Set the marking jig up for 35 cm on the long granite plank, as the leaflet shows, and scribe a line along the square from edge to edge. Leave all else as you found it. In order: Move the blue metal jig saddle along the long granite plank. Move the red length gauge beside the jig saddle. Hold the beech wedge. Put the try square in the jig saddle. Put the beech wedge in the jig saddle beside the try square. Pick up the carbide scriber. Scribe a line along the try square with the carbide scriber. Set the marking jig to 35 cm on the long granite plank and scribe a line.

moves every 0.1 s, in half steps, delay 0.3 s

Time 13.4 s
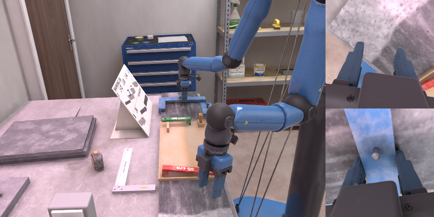C524 R526666645499600500501500600048e582590589 L528640410489599495445499583048e604596450

hold
hold
R501502498500500500500
hold
R501500498
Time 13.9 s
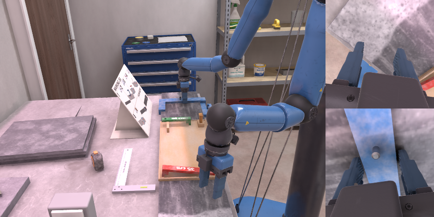C524 R526668645500600500501500600064e581589590 L528640410489599495445498583048e604596450

hold
hold
hold
hold
hold
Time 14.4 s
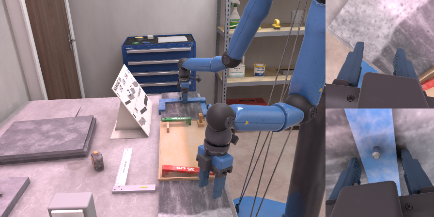C524 R526668644500600500501500600064e581590590 L528640410489599495445498583048e604596450

hold
R501502503
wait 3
R500488500500500500480
R500470500500498500500
R500452500500494500500
